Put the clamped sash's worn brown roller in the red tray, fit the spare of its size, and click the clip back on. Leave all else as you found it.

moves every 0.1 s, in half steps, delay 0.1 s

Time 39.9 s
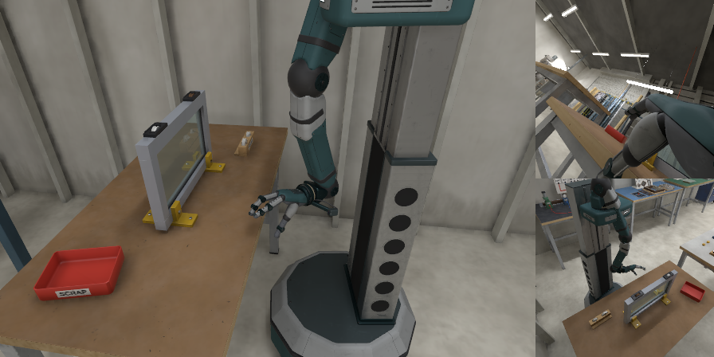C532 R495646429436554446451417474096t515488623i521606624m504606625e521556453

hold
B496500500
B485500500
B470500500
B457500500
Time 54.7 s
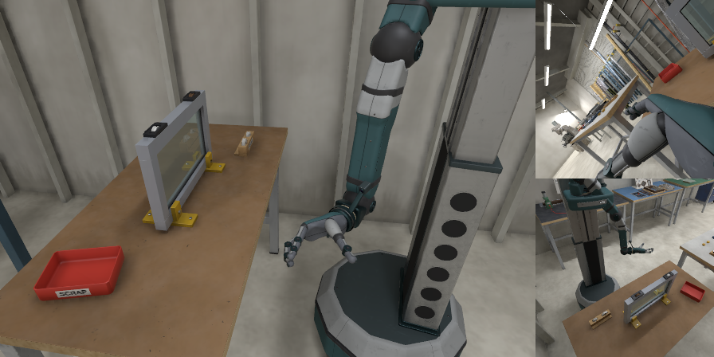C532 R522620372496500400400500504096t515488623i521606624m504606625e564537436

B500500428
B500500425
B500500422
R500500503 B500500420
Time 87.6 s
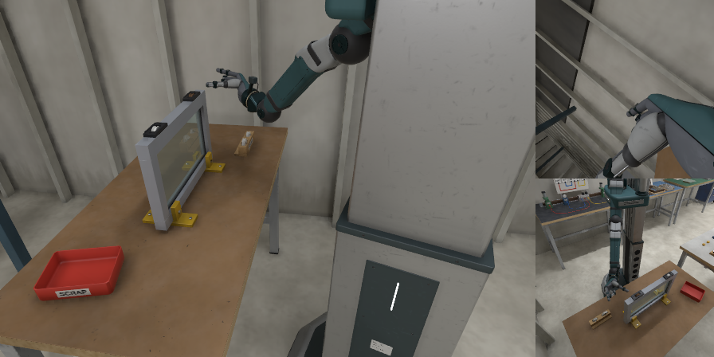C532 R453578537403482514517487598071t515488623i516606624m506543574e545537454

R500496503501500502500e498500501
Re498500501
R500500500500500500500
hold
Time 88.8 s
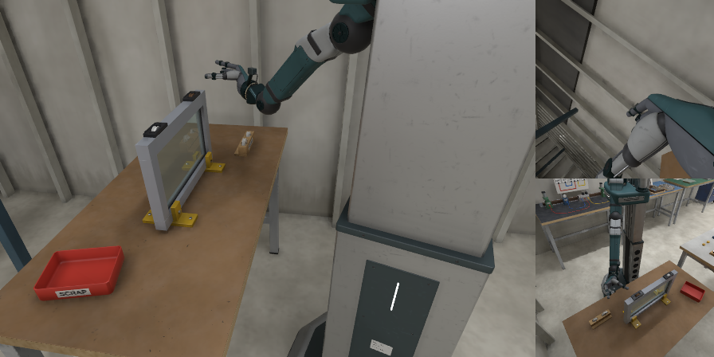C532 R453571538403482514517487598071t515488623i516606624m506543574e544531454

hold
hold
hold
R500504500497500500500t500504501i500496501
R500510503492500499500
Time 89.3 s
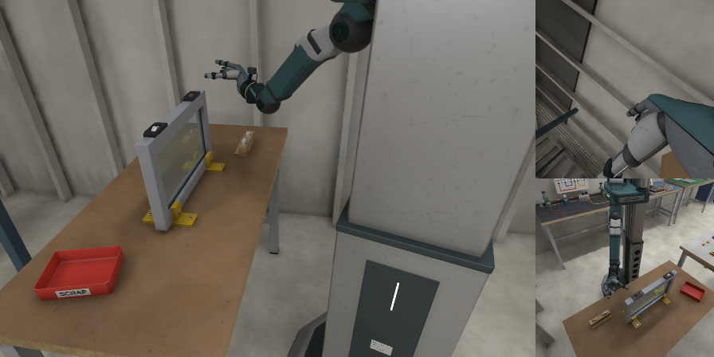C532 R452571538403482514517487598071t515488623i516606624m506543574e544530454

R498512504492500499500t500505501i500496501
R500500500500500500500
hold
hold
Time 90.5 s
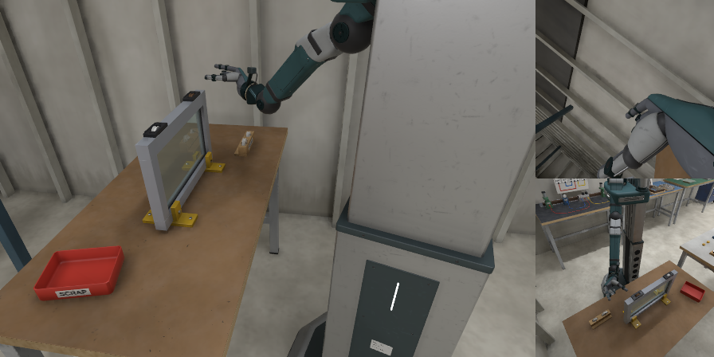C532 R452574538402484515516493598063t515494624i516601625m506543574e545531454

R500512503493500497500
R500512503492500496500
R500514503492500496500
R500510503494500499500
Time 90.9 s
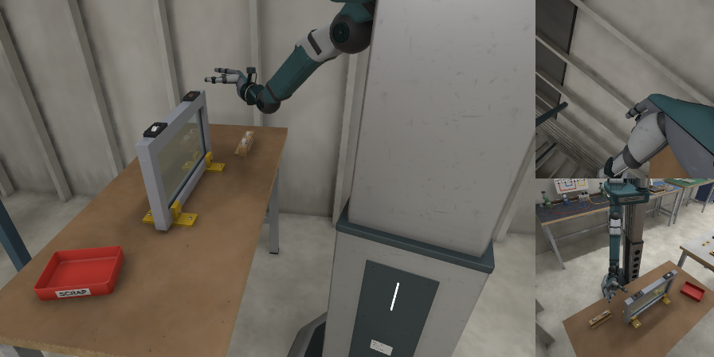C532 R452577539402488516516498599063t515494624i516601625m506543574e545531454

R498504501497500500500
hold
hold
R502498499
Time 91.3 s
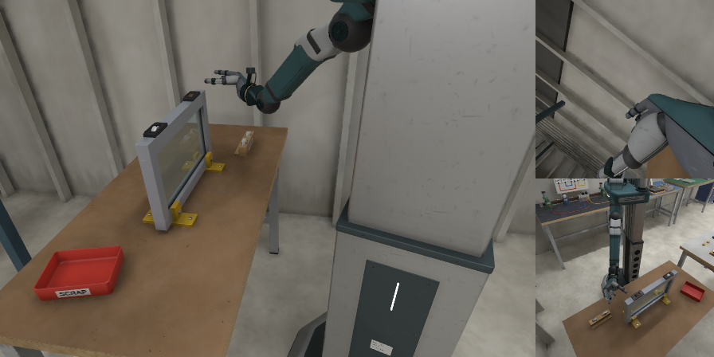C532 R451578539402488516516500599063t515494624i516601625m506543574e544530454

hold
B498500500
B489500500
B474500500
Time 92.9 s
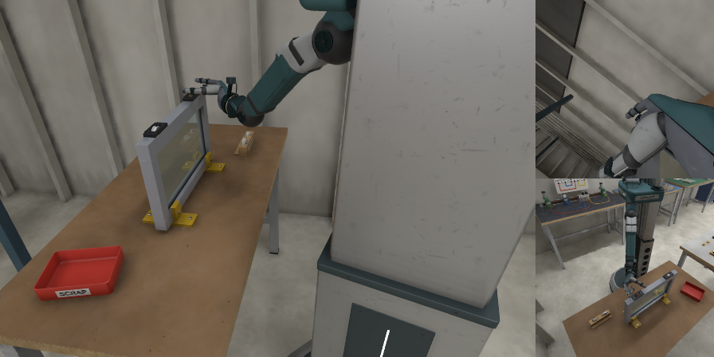C532 R439578514402488516516500599063t515494624i516600625m506543574e532530429

hold
hold
hold
hold
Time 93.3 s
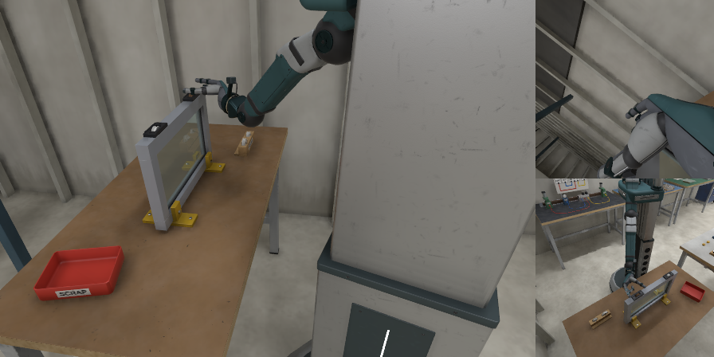C532 R439578514402488516516500599063t515494624i516600625m506543574e532530429

R501500502
hold
hold
hold
R500504500500500497500t500503500i500496500
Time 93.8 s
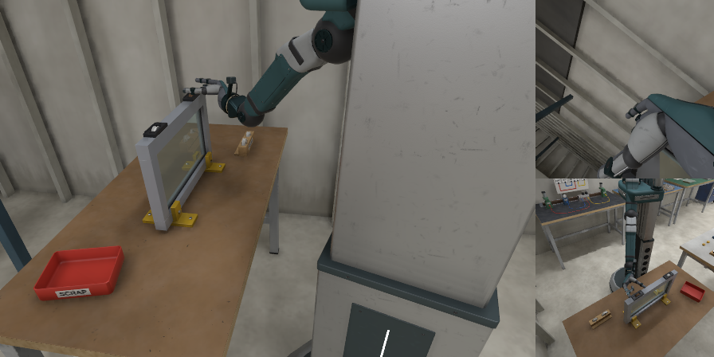C532 R439578515402488516516500599063t515494624i516600625m506543574e532530429

R499508498499500496500t500508502i500491502m500500499
R499510498498500494500t500504500i500496500m500501500
R499512498498500494500t500508501i500492501m500500499
R499510498498500494500t500517501i500484501m500500497
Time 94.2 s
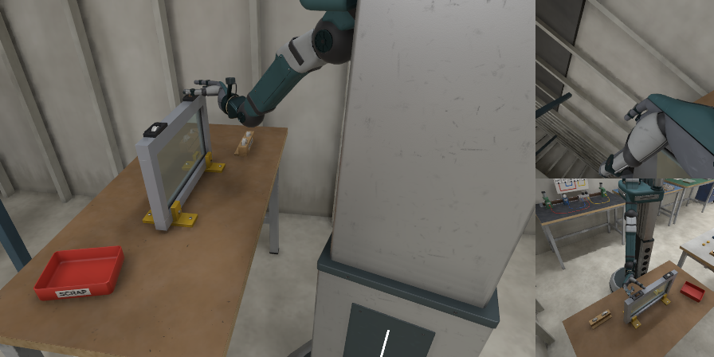C532 R439579514402491516516500599054t515499625i516594626m506543574e532531429

R497510500500500493500t500501500i500498500m500500501
R499512498500500493500t500493499i500508499
R497510500498500494500t500489498m500500502
R497510500498500494500
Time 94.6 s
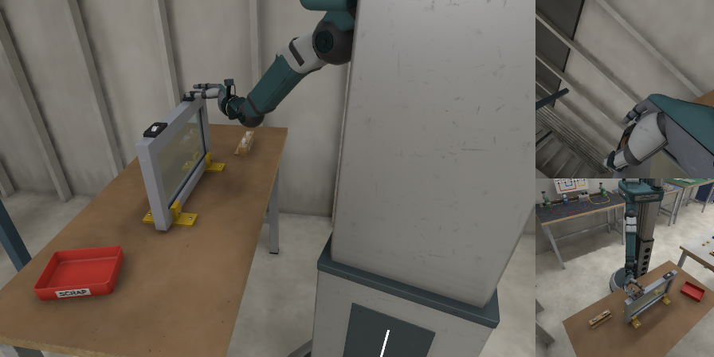C532 R439582514401496516516500599043t515507626i516586627m506543573e532531429

R499508498500500493500
R499506498
hold
hold
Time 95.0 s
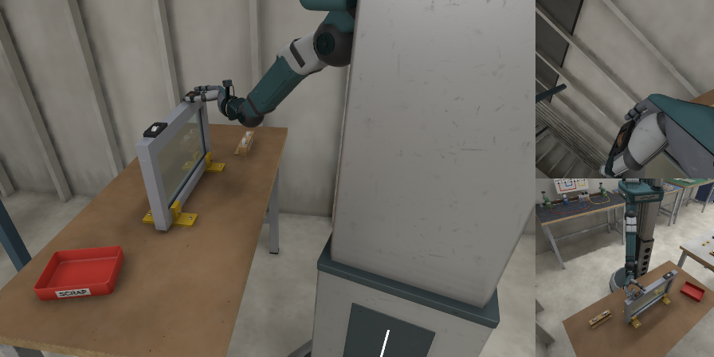C532 R438584514401500516516500599056t515498624i516595626m506543574e532531428

hold
R501504502499500498500
R501508502498500497500
hold
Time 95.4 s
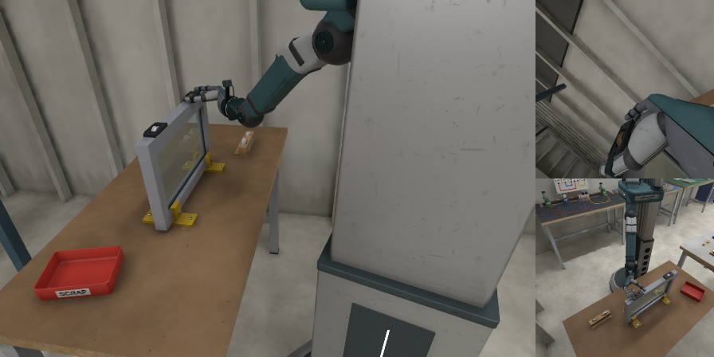C532 R438585514401501516516500599056t515498624i516595626m506543574e532530429

hold
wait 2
R500504500e500502500
R500506500e500506500
hold
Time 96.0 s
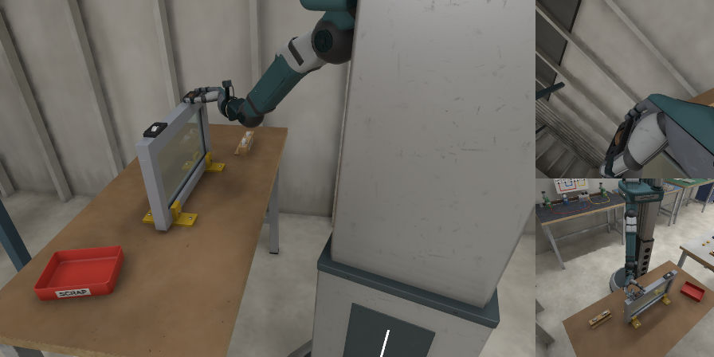C532 R438586514401502516516501599056t516498624i516595626m506543574e532530429

Rt499500500i499500499
Rt498500500
hold
hold
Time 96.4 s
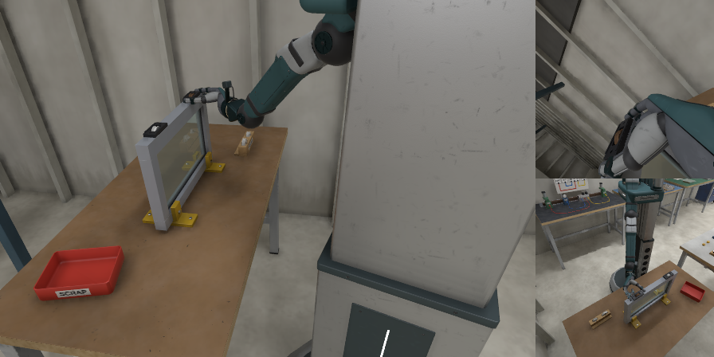C532 R438586514401502516516501599056t516498624i516595625m506543574e532531429

Rt498504500i499495500
Rt498506500i499493500
Rt499505500i500493500
Rt499505500i500494500
Rt499505500i500498500
Ri500494500
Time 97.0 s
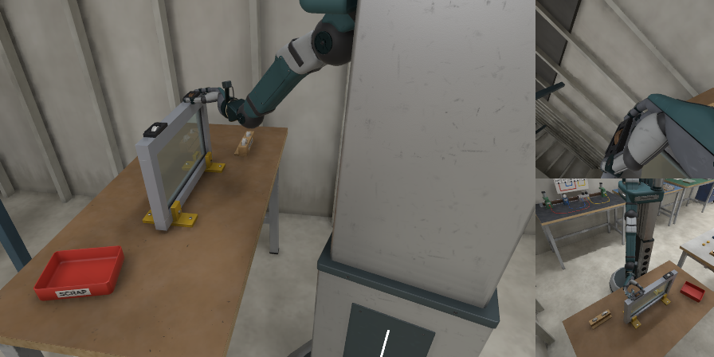C532 R438586514401502516516501599048t517503624i516589625m506543574e532531429

Rt499515500i500483500m500500498
Rt500526499i501473498m500500497
Rt500527498i501472497m500500497
Rm500500497
R500502500t500526498i502474498m500500497
Rt500525498i502475498m500500497
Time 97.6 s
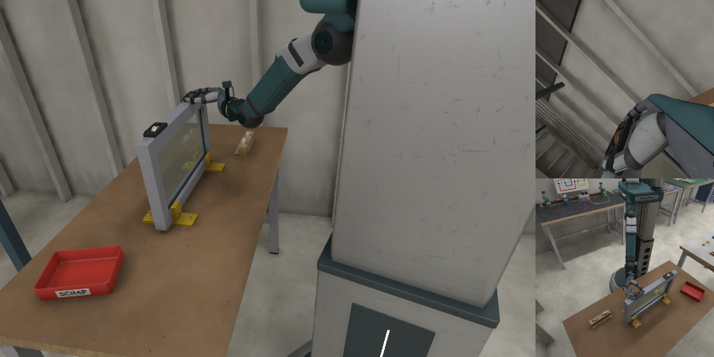C532 R438586514401502516516501599046t516504625i515587625m506543571e532531429

Rt499524498i501476498m500500497
Ri501475497m500500497
Rt499525498m500500497
Rm500500497
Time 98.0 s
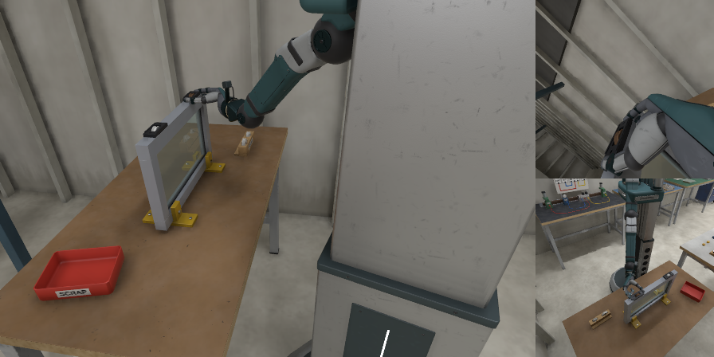C532 R438586514401502516516501599046t517504624i516587625m506544567e531530429

R500500500
Rm500501498
hold
hold
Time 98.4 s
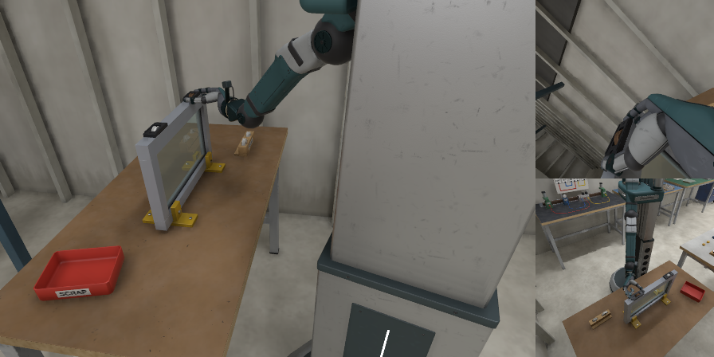C532 R438586514401502516516501599046t517504624i516587625m506544564e532531429

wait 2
R500498500501500502500t500524498i501477498
R500494500
R500500500500500500500
hold
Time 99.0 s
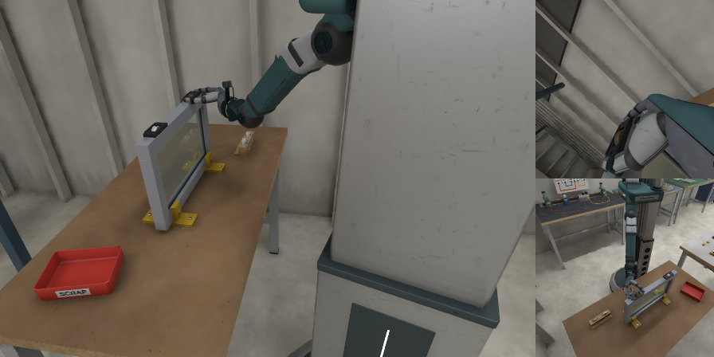C532 R438586514401502516516500599047t516504624i515587625m506545563e532531429

hold
hold
hold
hold
Rt500523499i501478498
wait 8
R500500500
hold
hold
hold
hold
hold
R500498500e500498500
R500496500e500496500
R500494500e500494500
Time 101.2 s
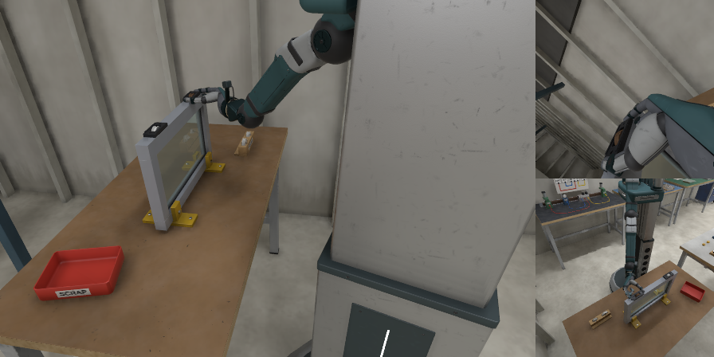C532 R438586514401502516516500599047t516504624i515587625m506545563e531530429

Re500496500
hold
hold
R500492500501500502500
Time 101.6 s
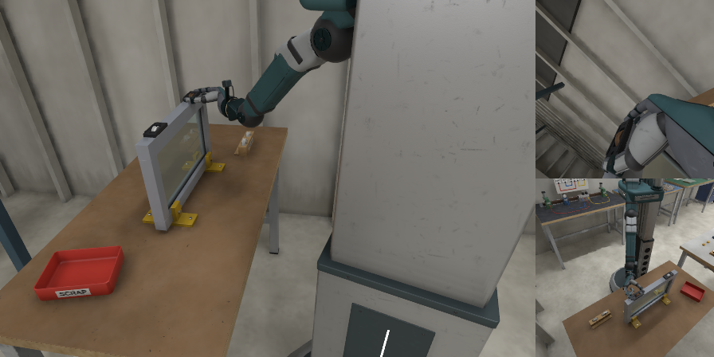C532 R438585514401502516516501599047t515504624i514587625m506545563e531530429

R500500500500500500500
hold
R502504499
hold
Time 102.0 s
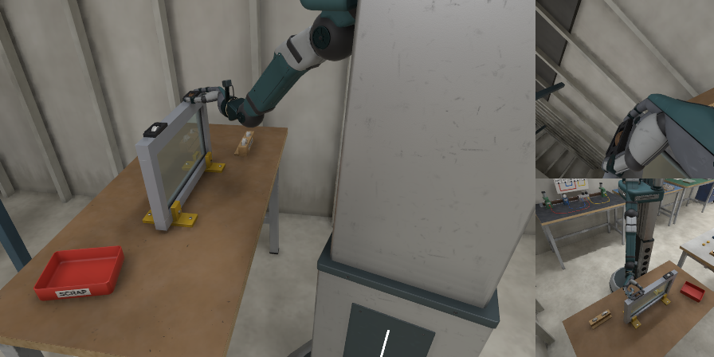C532 R438585514401502516516501599047t515504624i515587625m506545563e531529430

hold
hold
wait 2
R502498499
hold
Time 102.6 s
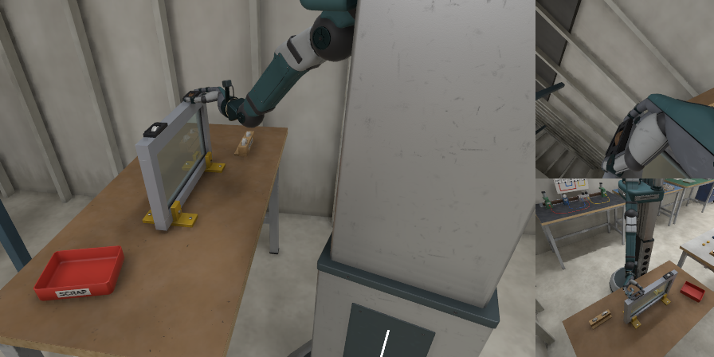C532 R438585515401502516516501599047t515504624i515587625m506545563e531529430

hold
hold
Rt502524498
hold
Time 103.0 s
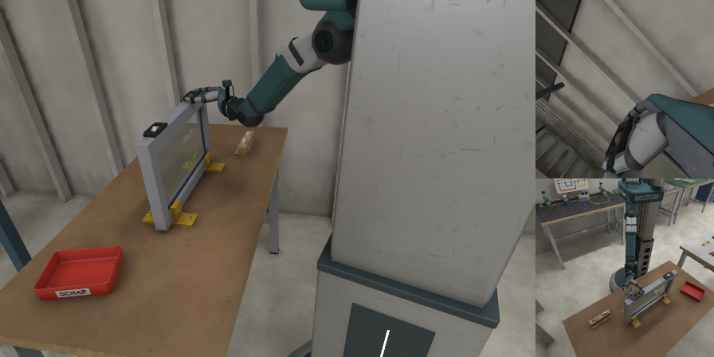C532 R438585514401502516516501599047t515504624i515587625m506545563e532530429

hold
hold
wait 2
R500494500500500503500t501522499i502479498
R500490500501500504500
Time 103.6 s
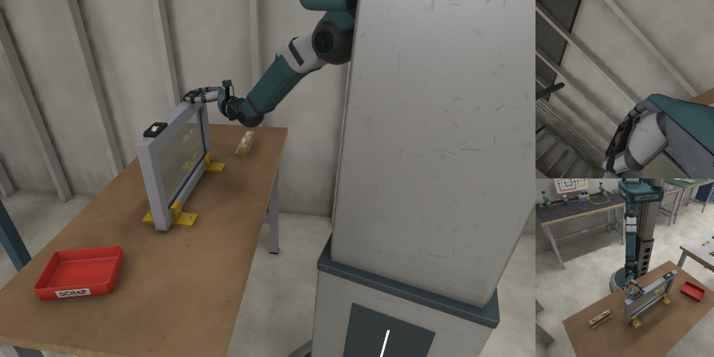C532 R438585514401502516516501599047t516504624i515587625m506545563e532530429

R500488500502500506500t501521499i502480499
R500488500500500507500
R500488500500500507500
R502490499500500507500
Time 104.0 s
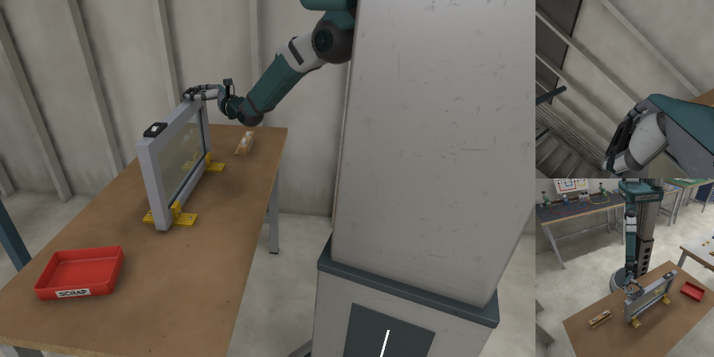C532 R438583515401498516516501599047t516504624i516587625m506545563e532530429

R502490499t501523499i501478498
R502496499501500502500
hold
hold
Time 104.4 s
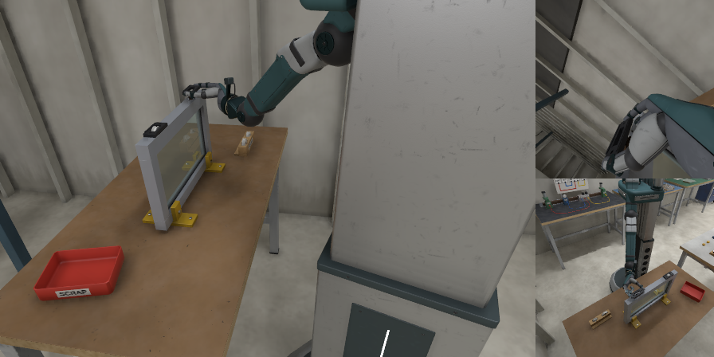C532 R438581514401495516516501599047t515504624i515587625m506545563e532531428

B499500500
B491500497
B477500492
B462500486
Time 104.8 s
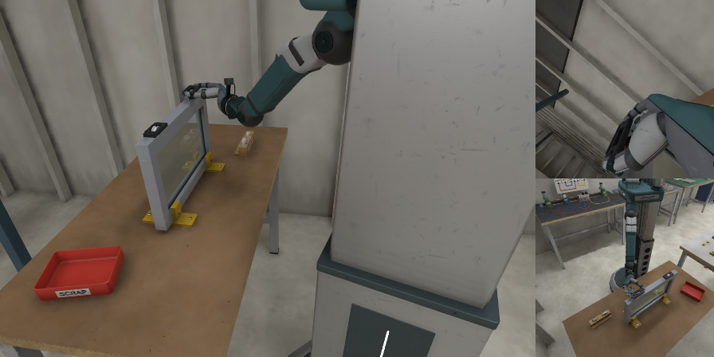C532 R438581514401494516516501599047t515504624i515587625m506545563e532531428

B451501482
B446501479
R501500502 B446501480
B452501482
